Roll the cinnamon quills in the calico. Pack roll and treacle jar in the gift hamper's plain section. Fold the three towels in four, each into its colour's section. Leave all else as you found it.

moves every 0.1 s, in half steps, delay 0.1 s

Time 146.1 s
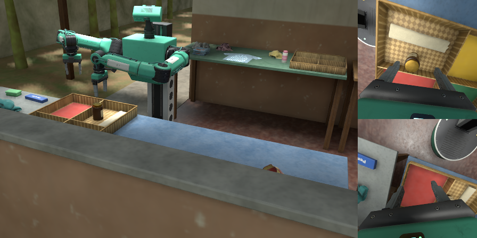C524 R333670795500600501599500511075e297627879 L389679732500600500468500405092e480641717

R521498444494494499504 L528492469499482506500
R526498431494494499500 L536492459499480506500
R526498429494494499505 L537492461499478506504
R526498429494494499500 L534490466499478506500
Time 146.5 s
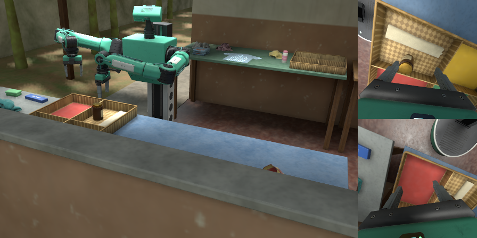C524 R337670781501600497599500515084e297622866 L396678724496600499483498402096e489642715

R524498429493494497504 L532488469499478506500
R524500429491494498500 L534490466499478506500
R526502429492494500505e513480436 L536492466499478506505
R528498431494494499500e515480435 L536490466499478506500e540498495
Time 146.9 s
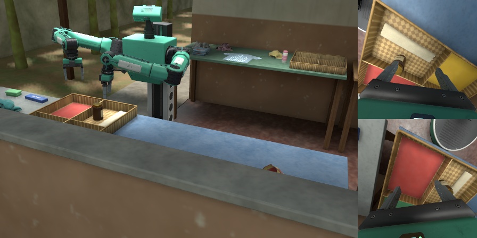C524 R342671765502600492598499520093e298618852 L403676716491600498500498400101e499643714

R526496431494494499504e515486435 L536488466499478506500e540496497
R524496429492494500500e515490435 L536488466499480506500e540500497
R522498430491494498505e517494437 L536492466499480506504e539504500
R524500429493494497500e519496438 L535492464499478506500e539502500
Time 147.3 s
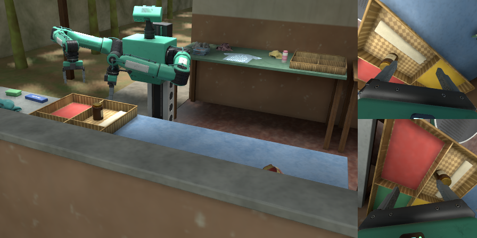C524 R347671749504599487597499525102e302615838 L410674708487599495516498401105e508642713

R524502429494494499504e521498438 L535492464501478506500
R524502431492494500500e522500440 L535490464499478506500
R524500431492494500505e522502442 L535490462499478506504
R522500432494494499500e524504442 L535492464499478506500
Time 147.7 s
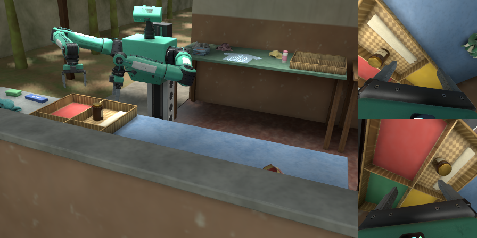C524 R352671733505598483596500529110e306614825 L417673700483598493532499405109e516642713

R521502436494494499500e523504446 L534492466499480506500
R512500463494496499500 L522494479499488504500
R504498489
hold
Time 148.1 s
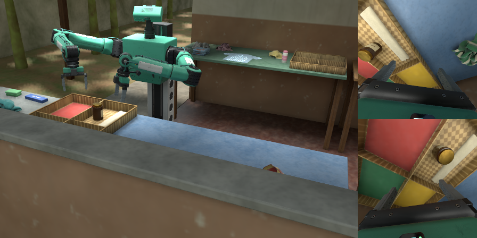C524 R354672724506598480595500532110e309615819 L422672695481598491542500409109e521642714

R501498504 L499498504
hold
hold
hold
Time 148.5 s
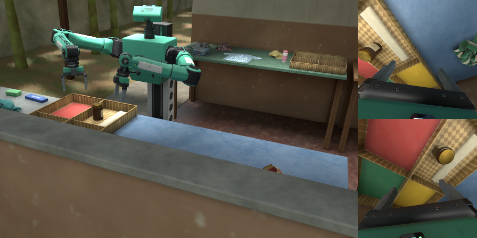C524 R354672724507598480595500532110e309615819 L422672695481598491541500409109e521642714

L500500502
hold
R500498502
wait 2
B500502500
B501509500
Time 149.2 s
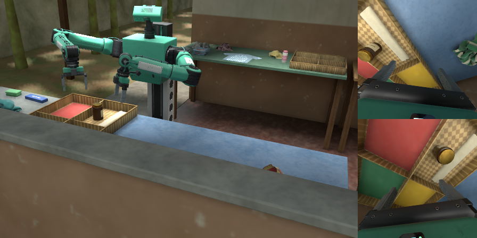C524 R354672724507598480595500532110e310615818 L422672695481598491541500409109e522642714

B502518500
B503528499
B504537499
B505545500
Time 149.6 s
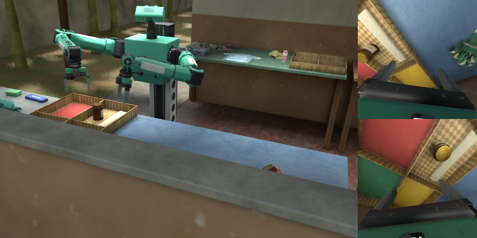C524 R362672720507598480595500532110e320615813 L429672690481598491541499409109e532642708

B505552500
B505558499
B506562499
B507565499
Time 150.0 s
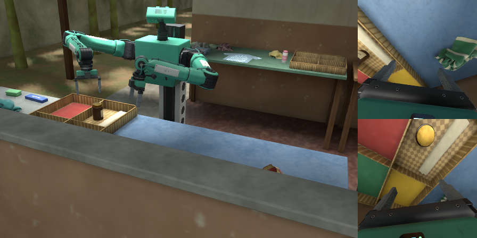C524 R383672708507598480595500532110e341615801 L450672679481598491541499409109e553642695

B507568499
B507568499
B507567500
B507564500
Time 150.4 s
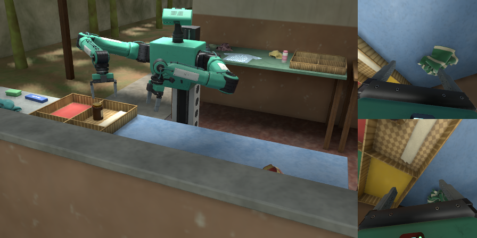C524 R408672693506598480595500531110e367615786 L476672664481598491541500409109e579642680

L500498502 B506559499
B505554499
B505548499
B504540500
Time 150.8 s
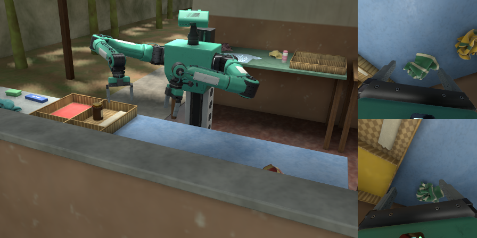C524 R430672681506598480595500531110e388615775 L498673651481598491541500409109e599642668

B503532500
B502523500
B501513500
hold
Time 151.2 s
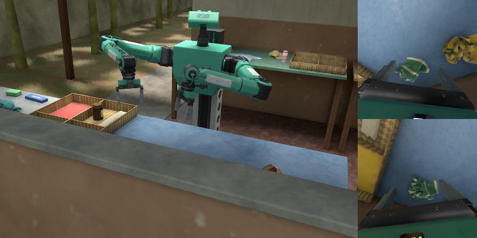C524 R442672674506598480595500531110e397615770 L509673645481598491541500409109e608642663

hold
hold
hold
hold
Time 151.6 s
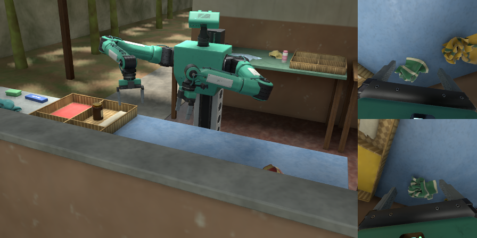C524 R441672675506598480595500531110e397615770 L508672645481598491541499409109e608642663

R512508491502514500497 L509498496500504500500
R522518481504528499500 L512498491500508500500
R527524476504534499497 L516500488500508500500
R526526476504534499500 L516502488500508500500
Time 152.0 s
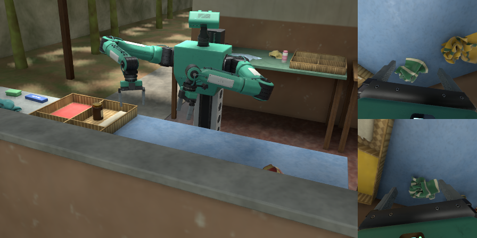C524 R444675672504598481598499518104e400615764 L510672643481598492537500407109e610643663

R524524476504534499497 L514502491500510500500
R524522478504534499500e530500457 L515500493500510500500
R524524478504534499497e532500458 L514500491500508500500
R526524476504534499500e532504458 L514500489500508500500
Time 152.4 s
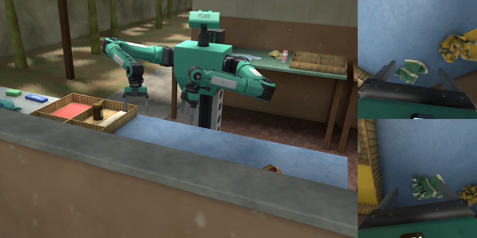C524 R450681666500599484600498492098e406615755 L513673641480598493531500405109e613643664

R526524476503532497497e531508456 L514500489500510500500
R526524478503532497500 L516500490500510500500
R526526480504534499497 L516500490500508500500
R524524480504534499500 L514500491500508500500
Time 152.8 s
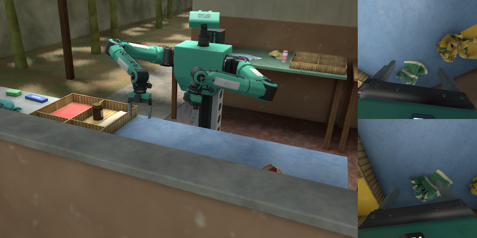C524 R455686661498599488594498467092e413616747 L517674638480598495524500403109e615644664

R524522478504532499497 L514500491500508500500
R524522480506532499500 L514500491500508500500
R524522480506532499497 L514500491500510500500
R524524478504534499500e539514465 L514502491500510500500
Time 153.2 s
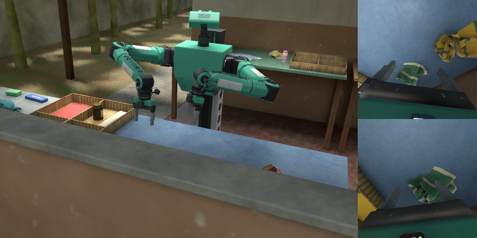C524 R461692656496600493583499444086e420619739 L520674635479598497518500402109e617644664

R526526478504534499497e540514467 L512502491500508500500
R526526478503532497500e538520465 L512500489500508500500
R526536478502532498497 L512500489500510500500
R530546477502534498500 L512504489500512500500
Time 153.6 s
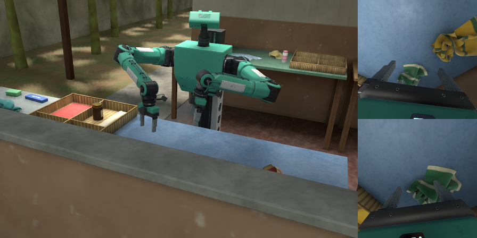C524 R466698650496600497566500425080e428622732 L523675632479598498511501401109e619645665

R532552477501534496497 L512506489500512500500
R531552475501532496500 L512506489500512500500
R529550475501532496497 L510504490498512500500
R528546480501530496500 L509504492498510500500
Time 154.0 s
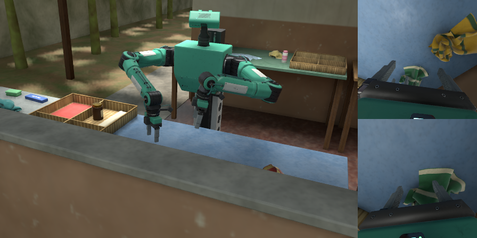C524 R473710644499600500545500410074e437632725 L525676629479598500501501400109e620646665

R518528488500520498497 L505502497500506500500
hold
R498496502498500500497
R497496505 L497496505
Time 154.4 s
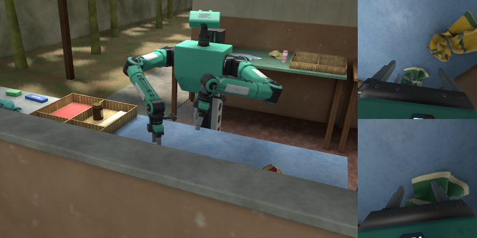C524 R476715641500600500533500406068e439635724 L527677628479598501497501400109e621646665

R499498504500500500497
hold
R500498502500500500497
R498498502 L497496505
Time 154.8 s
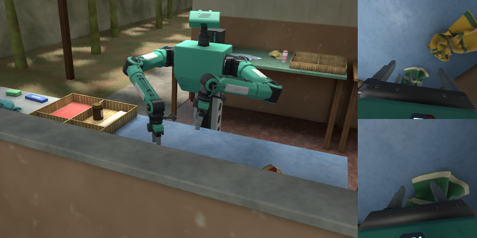C524 R476715642500600500533500406062e439635724 L526677628479598501497501400109e620646665

R498498502500500500497
hold
R498498502500500500497
Re509498496
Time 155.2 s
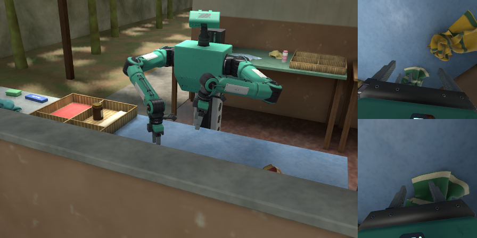C524 R476715642500600500533500406056e440635724 L526677629479598501497501400109e620646665

R501498504500500500497
R501496504
R499498504500500500497
R498498502
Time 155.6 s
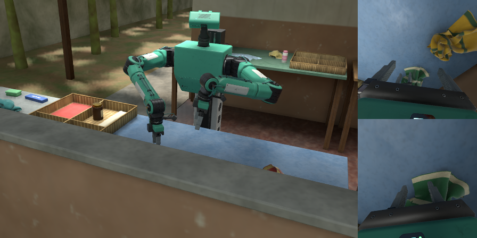C524 R476715642500600500533500406050e440634724 L526677629479598501497501400109e620646665

R498498502500500500497 L498498502
hold
R500498502500500498497
hold
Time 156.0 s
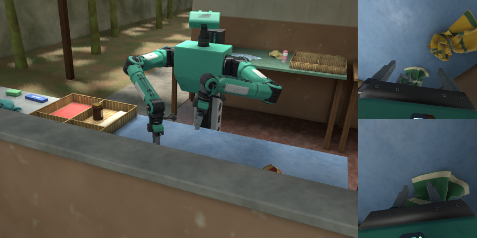C524 R476715642500600501533501406044e440634724 L526677628479598501497501400109e620646665

R499498504498500500497
hold
R498498502500500500497
hold
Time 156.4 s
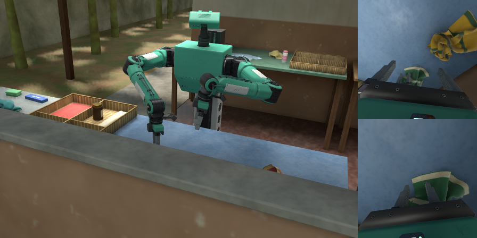C524 R476715642500600500533500406038e440634724 L526677629479598501497501400109e620646665

R500498502500500500497
hold
R499498504500500500497
hold
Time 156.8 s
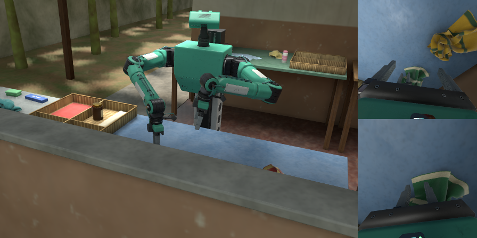C524 R476715641500600500533500406032e440634724 L526677628479598501497501400109e620646665

R498498502500500500494
R498506502500496500500
R501518504500494500500
R501524504498492500500
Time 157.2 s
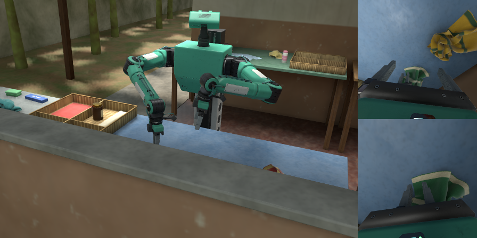C524 R476716642500600500535500406026e440635723 L526677629479598501497501400109e620646665

R501522504498492498500
R503520503500492498500
R503520503500492500500
R501514504
